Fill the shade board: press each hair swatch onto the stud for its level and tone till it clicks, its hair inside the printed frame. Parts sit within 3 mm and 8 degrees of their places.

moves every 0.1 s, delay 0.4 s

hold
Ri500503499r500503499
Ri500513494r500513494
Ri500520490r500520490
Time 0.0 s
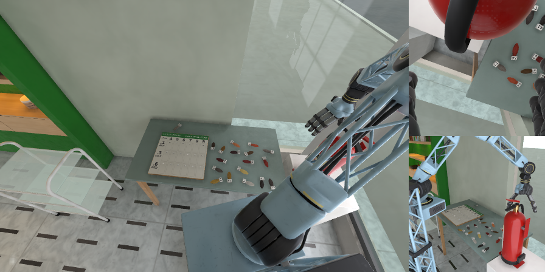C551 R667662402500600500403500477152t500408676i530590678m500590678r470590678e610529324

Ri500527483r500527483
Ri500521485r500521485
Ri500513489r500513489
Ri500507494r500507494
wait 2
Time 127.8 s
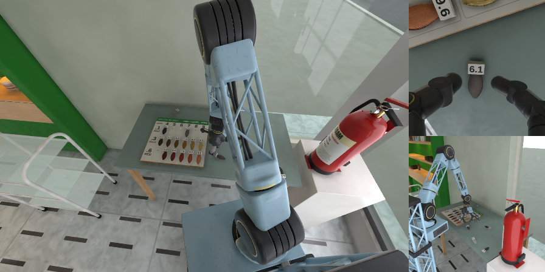C551 R519708394500600500545500589038t500468676i530624657m500529678r470624657e511531353

R500512500t500505500m500496501
R501508499t500505500m500496500
R500503499500500500500t500505500m500494500
Rt500505500m500494500
Rt500505500m500495500
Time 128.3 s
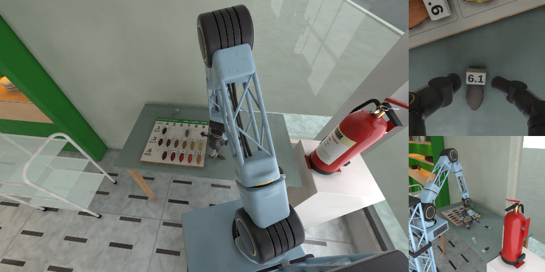C551 R519717394500600500544500590038t500468676i530624657m500529678r470624657e513538360

Rt500501500m500499500
Rt500505498i500498502m500491497r500498502
Rt500511496i500494505m500482493r500493506
Rt500514494i500493506m500477490
R500496500i500492506r500492506
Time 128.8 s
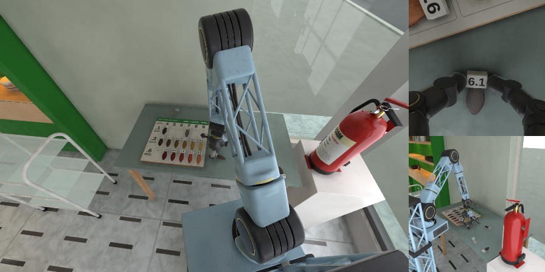C551 R519719394500600500544500590025t500475676i530624657m500523679r470624657e513539362

R499491501t500515495i500492506m500478492r500492506
R497484502500501500500i500492506r500492506
R494479505500504500500i500492505r500492505e483488481
R485476514500510500500t500514495i500492505r500492505e471491479
R473477524500515500500i500492505m500478491r500492505e462497480
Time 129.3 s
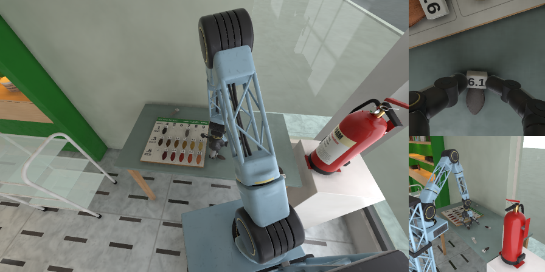C551 R519719394500600500544500590022t500476675i530617663m500521677r470617663e513539361

R462485534500521499500i500492505r500492505e455508485
R456492540500525499500i500491504r500494503e451519491
R452498543500526500500e450526495
R450500543500527500500i500495502e453530497
R450501542500527500500r500497501e456533498
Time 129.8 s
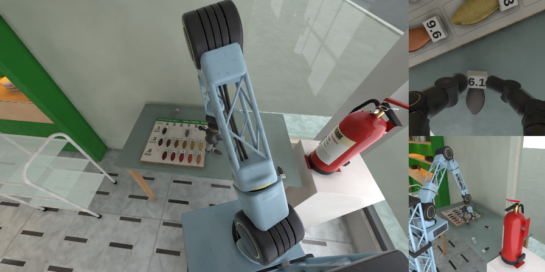C551 R513708400499600500556500583022t500476675i530605671m500522678r470605672e503534352

R450501543501527500500e460535499
R450501543501527500500r500496501
R452503544501527500500
R455506542501526500500
R459509538501524501500
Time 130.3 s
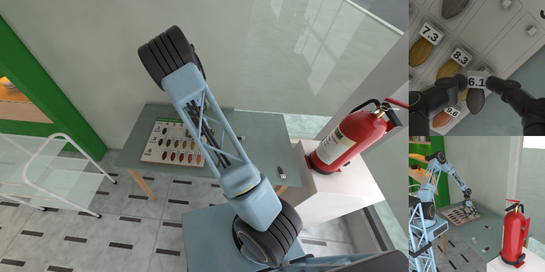C551 R488706421500600499588500548022t500476675i530595676m500521678r470598675e478548349

R467510528501518501500
R478509518501512501500
R490506509501506501500
R498503503
hold
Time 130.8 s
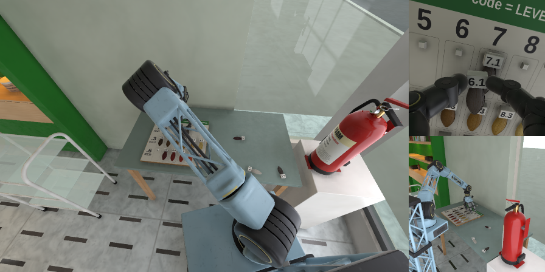C551 R463708443501600499600499502022t500476675i530595676m500521678r470594676e462569352

hold
R500500500
hold
hold
R501502500
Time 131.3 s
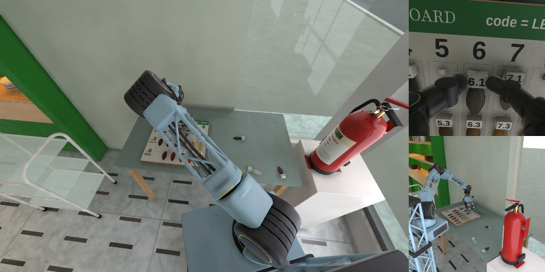C551 R457711448500600500600500491022t500476675i530595676m500521678r470594676e460575354

R501504499
R501506499
R501507499500501500500
R501508500
R500507500
R500506500
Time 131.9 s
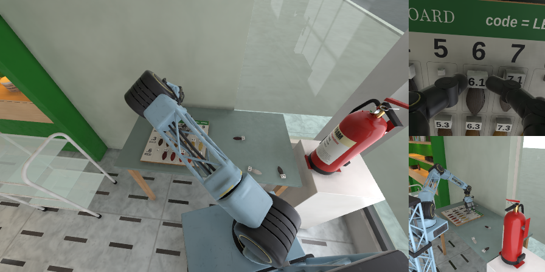C551 R457712448500600500600500491022t500476675i530595676m500521678r470594676e460576354

R500505500
R500505500
hold
hold
R501503499t500507498m500488497
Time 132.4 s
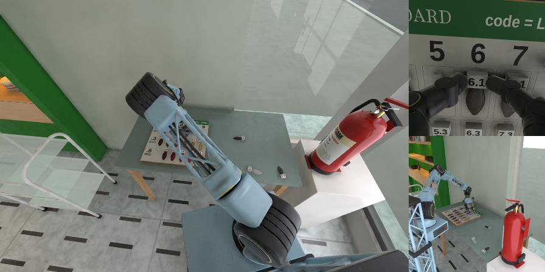C551 R458716448500600500600500490022t500476675i530595676m500521678r470594676e460578355

R501501499t500499500m500499500
Rm500501500
hold
Rt500500499m500501500
Rt500499500i500502499m500501500r500502499
Rt500497500m500503500
R500498499
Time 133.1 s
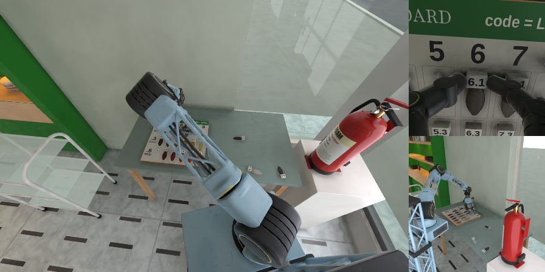C551 R458716448500600500600500490025t500475676i530595676m500523678r470594676e460578355

R501494499m500504500
R502488498500499500500t500499500
R506483496500498500500t500498500i500512494m500503500r500512494
R517482488500494500500t500497500i500516491m500503500r500519489e504478491
R530484479500490500500t500497500i500516490r500517490
R540487472500487500500i500515490r500513491
R547491468500485500500i500511492r500509494
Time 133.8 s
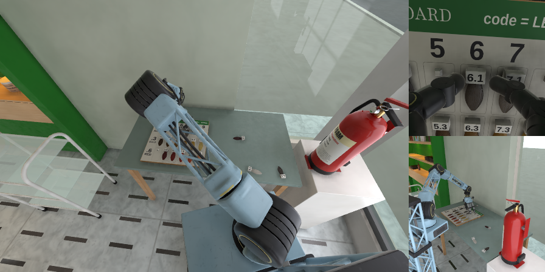C551 R458712447500600500600500491032t500472675i530597675m500527678r470596675e460576354

R550496465500484499500i500508493r500508495
R551500463499483499500i500504497r500506495
R551501464499483499500r500503497
R552500466499484500500r500503497
R552499465499484500500r500503497e534475502
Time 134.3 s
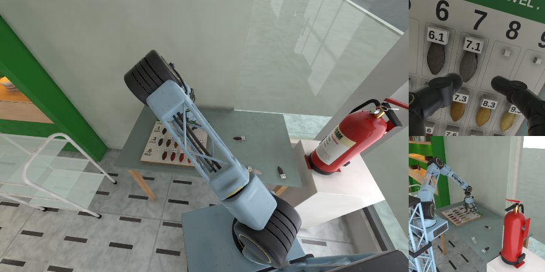C551 R477706435499600501599501512037t500469675i530621661m500529678r470620661e467560350

R552500463499483499500e536477502
R551501463499483499500r500503497e539478503
R550500464499484500500r500503497e543479505
R550499465499484500500r500503497
R549499465499484500500r500503497
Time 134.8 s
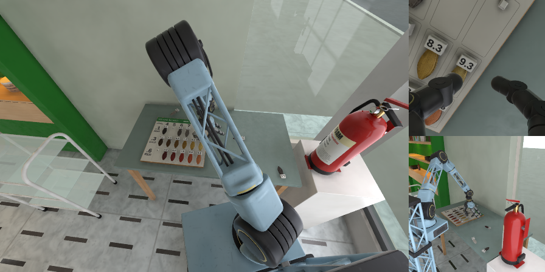C551 R504706416499600501591500542037t500469675i530624657m500529678r470620661e485544351

R547499466500484500500r500503497
R545499467500485500500r500503497
R542500469499486499500e539490500
R540501471499488499500r500505496e536493500
R538501473499488500500r500506495e536494500
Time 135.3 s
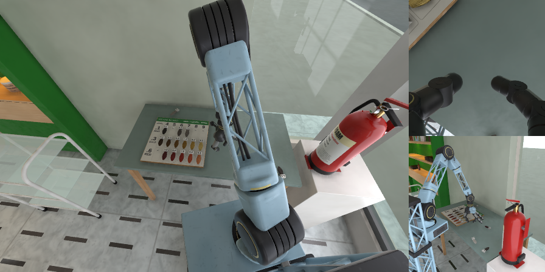C551 R530706397499600500574500567037t500469675i530624657m500529678r470617663e509532353

R541501472500487500500e535495499
R542502470500486500500r500505496e534496499
R539503470499487500500r500505496e535498499
R536503474499488500500r500505496e535499499
R526504481500492500500r500503497e527500499
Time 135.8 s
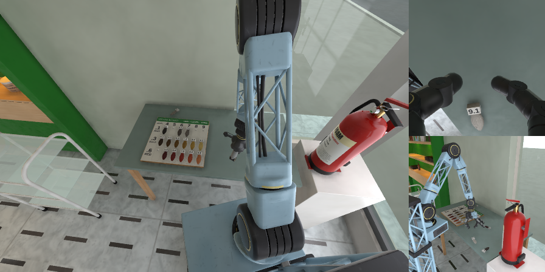C551 R551706382500600500555500584037t500469675i530624657m500529678r470618663e532527353

R514503489500496500500e516501500
R505502496e506501501
Re500500501
hold
hold
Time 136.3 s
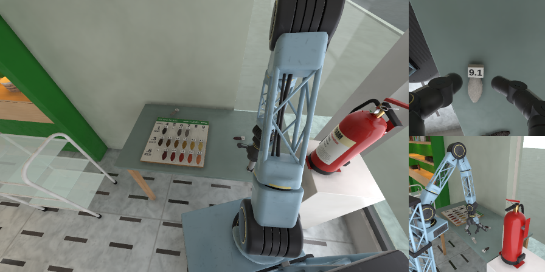C551 R569708369499600501537500593037t500469675i530624657m500529678r470623658e551525352

R500504500
R500509500500499500500
R500516500
R500519500
R501519500
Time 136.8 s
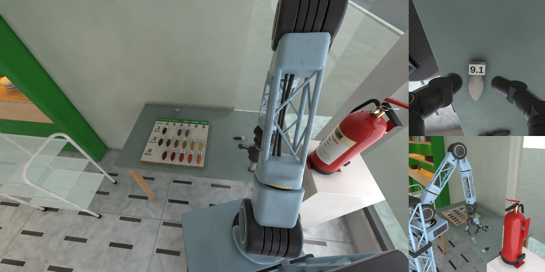C551 R570708369500600500537500593037t500469675i530624657m500529678r470624657e553526352

R501516500t500501500m500499500
R500512500t500504500m500496500
R500507500
R500503500t500504500m500496500
Rt500504500m500496500
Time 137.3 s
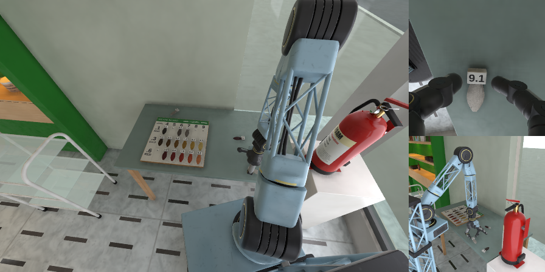C551 R570717369500600500536500593037t500469675i530624657m500529678r470624657e563532357

Rt500504501m500496501
Rt500504501m500496501
Rt500499500m500499500
Rt500505498i500497502m500491497r500497503
R500500500t500510496i500493506m500483493r500493506
